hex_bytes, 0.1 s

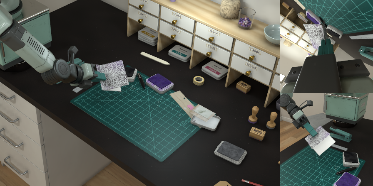R -102 1058 1361, 63 52 57, -72 67 17, 2. Camera 1180, 2 64 77, 100 -4 0

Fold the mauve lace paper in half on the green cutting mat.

7FE7F77FF8167DD8BFFFF
